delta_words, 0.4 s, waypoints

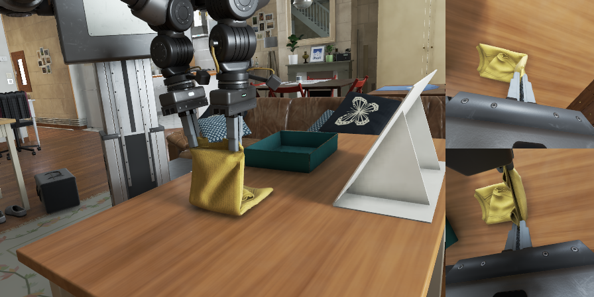R -80 175 783, 15 98 -10, -56 0 -83, 3. L 12 176 721, -5 100 4, -56 0 -83, 4. Base. Camera 338, -2 24 97, 100 8 0

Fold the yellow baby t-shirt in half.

R left 23 near 21 cw 5 close 3 L left 29 near 28 cw 4 close 3 B496500542
